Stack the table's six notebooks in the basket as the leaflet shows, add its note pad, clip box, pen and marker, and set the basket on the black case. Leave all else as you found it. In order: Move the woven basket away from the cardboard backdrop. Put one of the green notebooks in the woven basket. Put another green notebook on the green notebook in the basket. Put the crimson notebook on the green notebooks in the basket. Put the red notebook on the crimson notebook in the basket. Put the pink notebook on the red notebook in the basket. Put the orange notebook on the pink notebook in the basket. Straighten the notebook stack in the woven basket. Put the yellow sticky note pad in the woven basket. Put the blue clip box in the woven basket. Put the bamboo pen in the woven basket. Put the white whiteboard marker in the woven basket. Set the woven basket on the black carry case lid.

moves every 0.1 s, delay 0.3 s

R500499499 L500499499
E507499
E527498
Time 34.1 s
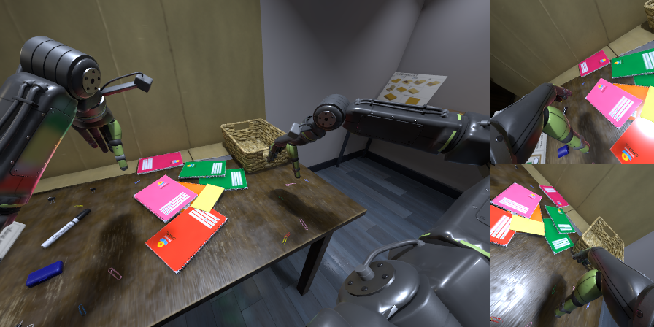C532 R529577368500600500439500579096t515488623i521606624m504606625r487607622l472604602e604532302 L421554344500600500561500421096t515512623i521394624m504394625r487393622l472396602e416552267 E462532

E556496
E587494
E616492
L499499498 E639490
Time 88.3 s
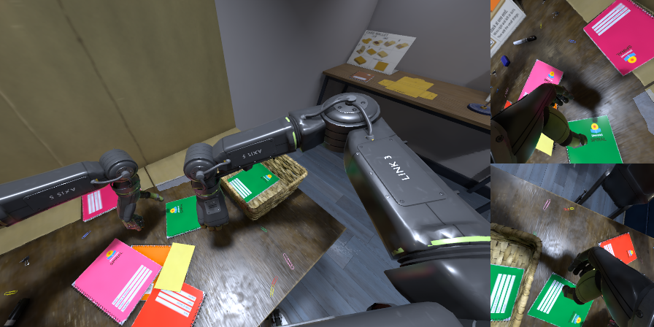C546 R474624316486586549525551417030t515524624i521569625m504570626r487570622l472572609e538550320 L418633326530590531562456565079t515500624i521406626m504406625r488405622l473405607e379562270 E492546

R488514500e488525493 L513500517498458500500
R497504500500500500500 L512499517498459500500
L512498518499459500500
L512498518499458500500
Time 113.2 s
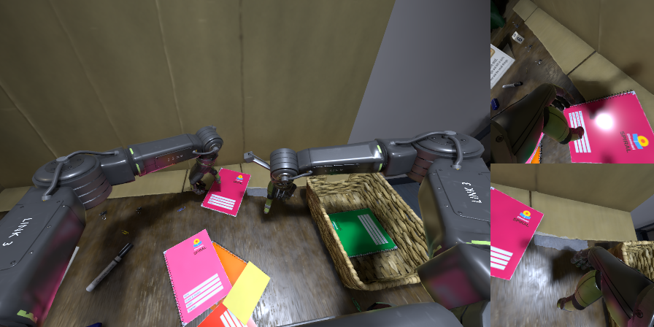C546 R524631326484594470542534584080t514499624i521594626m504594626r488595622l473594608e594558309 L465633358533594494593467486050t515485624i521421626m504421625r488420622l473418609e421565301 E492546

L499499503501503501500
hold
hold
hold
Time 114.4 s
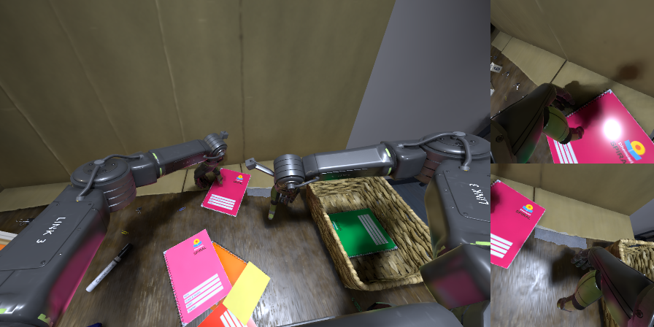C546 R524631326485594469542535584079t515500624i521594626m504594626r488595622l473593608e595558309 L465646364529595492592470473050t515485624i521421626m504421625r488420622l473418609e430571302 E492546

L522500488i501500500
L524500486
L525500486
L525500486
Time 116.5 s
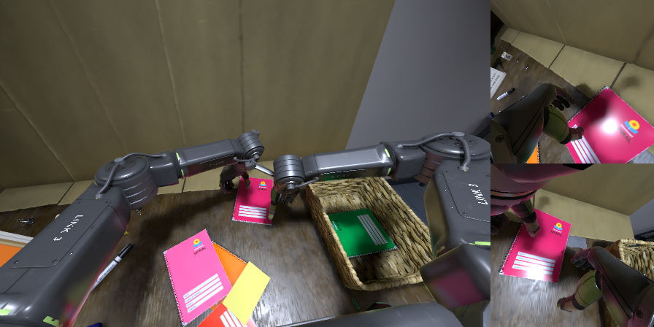C546 R524631326485594469542535584079t515500624i521594626m504594626r488595622l473593608e595558309 L493633350528596492592471473050t515485624i521421626m504420625r488420622l473418609e440570304 E492546

L499500498
hold
L499499499
hold
R500499500501499500500 L498499500500499499500t500495500i500505500m500506500r500505500l500505500
R503501507501495500500 L495501502498494494500m500510500l500510500
R507504515500491500500 L490504504497488488500t500495500i500506500m500505500r500505500l500504500
R508505518500490500500 L488505506497485485500t500496500i500506500m500505500r500505500l500504500
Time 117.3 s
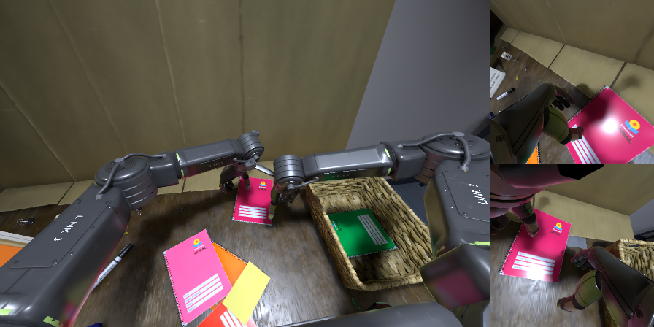C546 R524631326485594469542535584079t515500624i521594626m504594626r488595622l473593608e595558309 L493633350528596492592471473050t515485624i521421626m504421625r488420622l473418609e440570304 E492546

R506505517501490500500 L489505505498485486500t500496500r500505500l500503500
R503503510501494500500 L493502503499491491500t500496500l500503500
Lt500497499i500503499r500502500
Lt501492498i500505499m500502499
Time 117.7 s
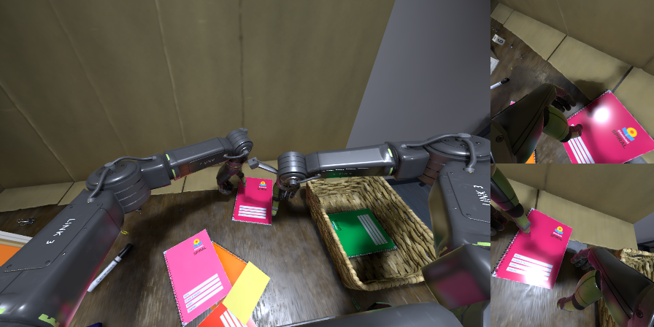C546 R527633332488594468531534589079t515500624i521594626m504594626r488595622l473593608e597558307 L490635352545589495588454490036t515479625i521429626m504429626r488427622l473426609e432574302 E492546

R500498499 L499499498500500500500t500499500i501500500m500500499
R500501499 L499501499m500499500
R499513500500499499500 L499512499i500497500m500499500
R499525500 L500524499
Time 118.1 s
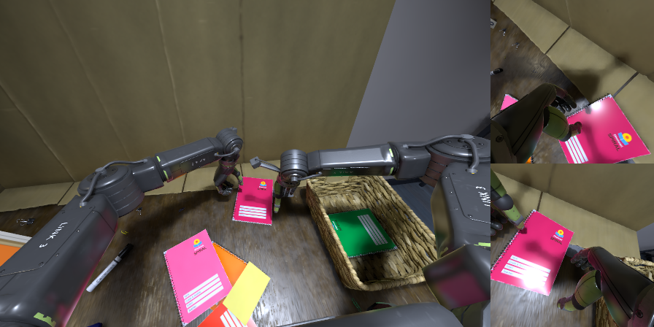C546 R528634334489594468528534590079t515500624i521594626m504594626r488595622l473593608e597558307 L489636353550586497586450495026t515473623i521433625m504431625r488430622l473428609e431574301 E492546

R499528500 L500528499500499500500
R499523500 L500523499
R497513500 L504513499
R496504499 L508504498
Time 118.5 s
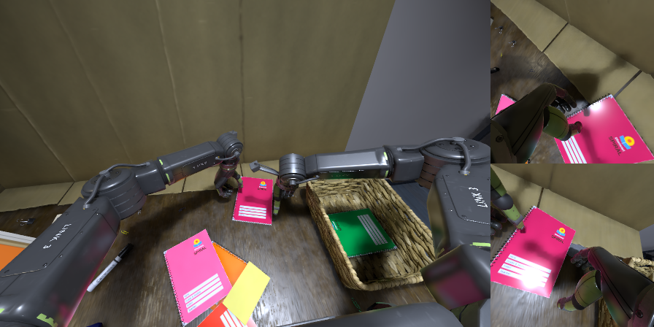C546 R528641335491594467527534590079t515500624i521594626m504594626r488595622l473593608e596563308 L489643353550586497586450495030t515475624i521430625m504431625r488430622l473428609e433578300 E492546

R495500499 L510500497
R495499499 L509500497i500500501
Lm500500501
L503499498500500498500m500501501
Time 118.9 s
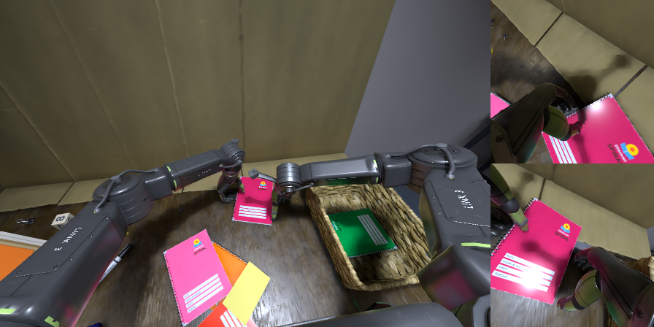C546 R527646335491594467527534590079t515500624i521594626m504594626r488595622l473593608e594565309 L492648353550586497586450496030t515475624i521431625m504430625r488430622l473428609e436580300 E492546

Ri502499500 L501491498499500491500
L500482498499500482500m500502500
L499473498499499476500m500504499
R497499499 L501468498499498474500r500502499
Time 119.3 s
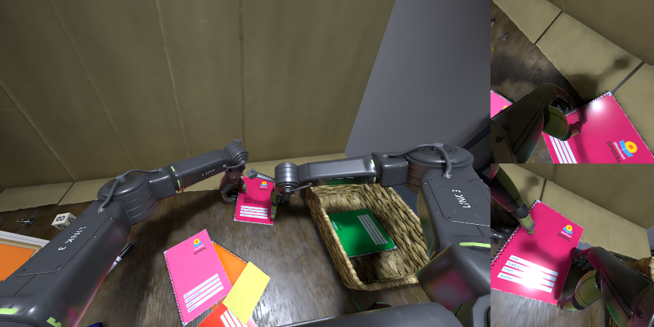C546 R527646335491594468528534590080t515500624i520595625m504594626r488595622l473593608e594565309 L493647352551586497586449496031t515475624i521430626m504429626r488429622l473428609e435580300 E492546

Ri503499500 L506466498499500474500i500503499m500505499
Ri504499500 L511467499499503475500m500505499
Rm499501499 L514471498499506477500m501505499
L515477497498508480500r500499501
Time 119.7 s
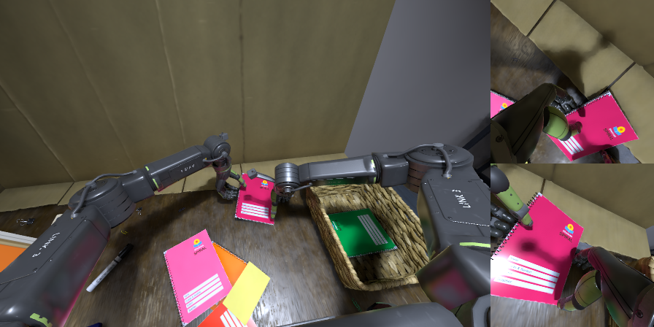C546 R527646335491594468528533590080t515500624i519595625m504594626r488595622l473593608e594565309 L493636352576565497565424499031t515476624i521430626m504428626r488430621l473428609e421581296 E492546

Ri505498501 L514489495499506486500r500497502
L511501493500503495500i500499500
L510504493502501509500m499500500r500499500
Ri501500500m501500501 L509501496503500522500m499499500
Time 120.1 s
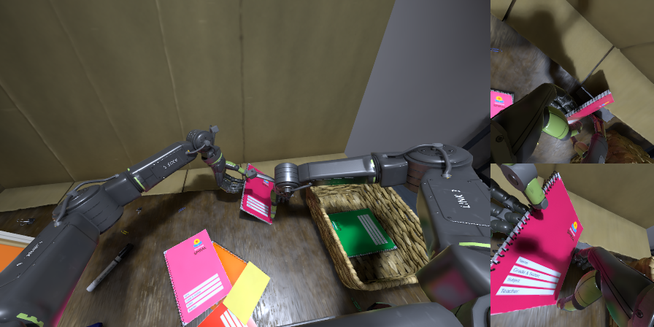C546 R526646335491594468528534590080t515500624i522594625m503595625r488595622l473594608e593565309 L500624351592538488538408496028t515476624i521432625m505433625r488431621l473428609e419584294 E492546

Ri499500500 L509499498504499527500
Ri499500500 L508500498503498526500m500499500
Ri498500500 L504500499502499516500
hold
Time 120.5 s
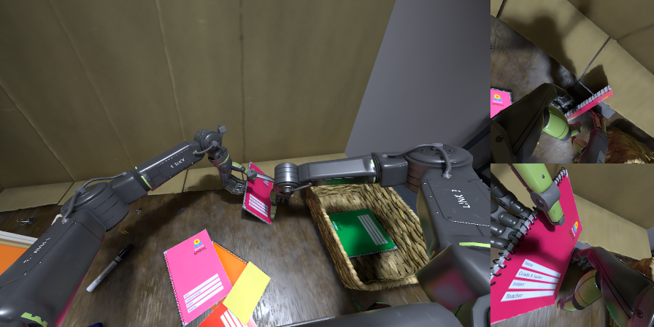C546 R526646335491594468527534590080t515500624i524594626m504595625r488595622l473594608e594565309 L504627349579560489559420492029t515476624i521431625m504432625r488430621l473428609e426578299 E492546

Ri499501500 L498499499
hold
hold
hold
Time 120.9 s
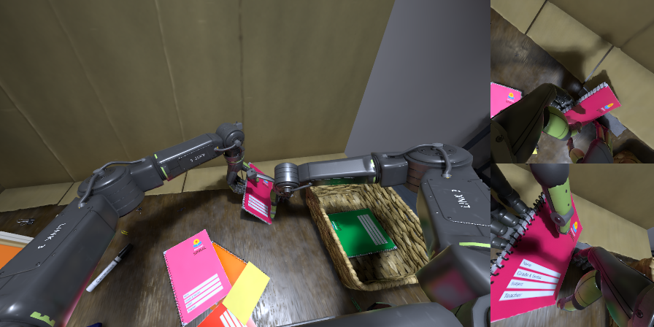C546 R526646335491594468527534590079t515500624i522594626m504594626r488595622l473594607e593565309 L504627349570571491570429492030t515476624i521431625m504431625r488430621l473428609e431575301 E492546

Rm499500499 L500498499
L500498499
Ri499500500
Lm500500499
Lm500499500
hold
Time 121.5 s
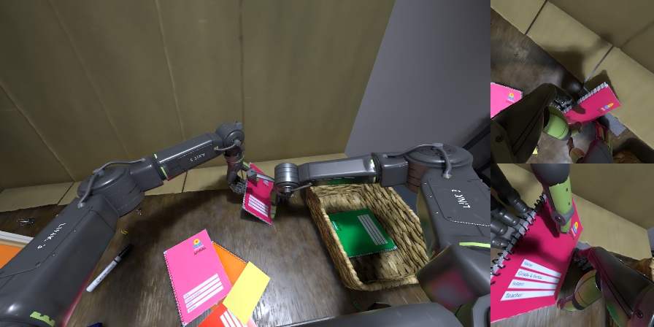C546 R526646335490594468527534590080t515500624i521594626m503594625r488595622l473594607e594565309 L505627349570570491570429492030t515476624i521431625m504430625r488430621l473428609e431575301 E492546

Ri500500499 Lt500495500i500504500r500505500l500505500
hold
Rm501500501 Lt500495500i500505500r500505500l500505500
Ri500501500 Lt500496500i500505500r500505500l500505500
Lt500496500i500505500r500505500l500505500
Ri500500501 Lt500496500i500505500r500505500l500505500
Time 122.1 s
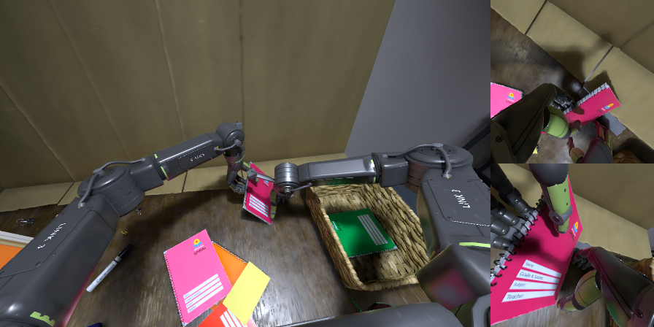C546 R526646335491594468527534590080t515500624i521594625m504595625r488595622l473594607e594565309 L505627349570570491570429492024t515471624i521434625m504430625r488434622l473433609e431575301 E492546

Lt500496500i500505500r500505500l500505500
Lt500496500i500505500r500505500l500505500
Lt500496500i500506500r500506500l500506500
Lt500496500i500506500r500506500l500506500
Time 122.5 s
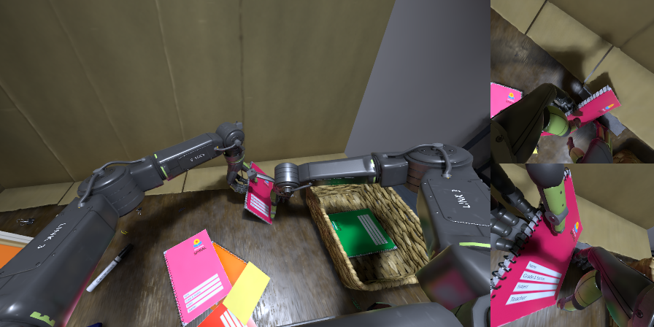C546 R526646335491594468527534590080t515500624i521595625m504594626r488595622l473594607e593565309 L505627349570570491570429492016t515466624i521440626m504430625r487440622l473439609e431575301 E492546

Lt500499500i500502500r500501500l500503500
Lt501488496i500506497m500503499r500498499l500496500
Lt502477490i499511495m500506498
Ri501499500 Lt503470485i499516492m500508497
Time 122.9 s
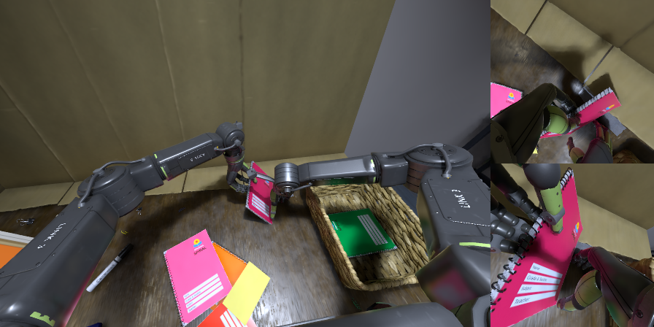C546 R526646335491594468527534590080t515500624i521595626m504594626r488595622l473594607e593565309 L505627349570570491570429492012t515465625i521444626m504430625r487445623l472446610e431575301 E492546

Lt503474487i498518492r501505498
Lt503475488i498520491m500504499r501507497l500501500
Lt503476489
Ri500500499
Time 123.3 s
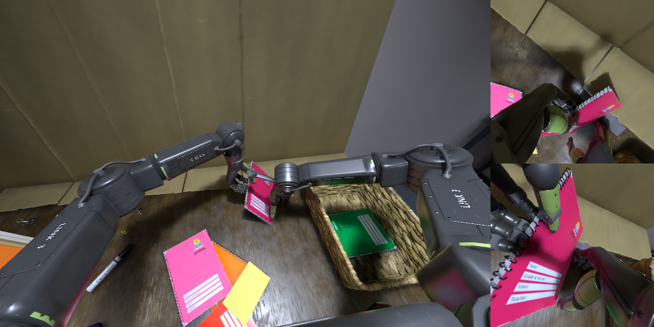C546 R526646335491594468527534590079t515500624i521594626m504594626r488595622l473594607e593565309 L505627349570571491570429492004t515459623i520442626m504438622r487441622l472440610e431575301 E492546

Lr501505498
R504491498 L499490498e500500500
R512477496i500501500m499500499 L498476498500502499500
R511460495500501500500e515477493 L496466497501510497500
R498447492499503500500e506472499 L493461495502523494500
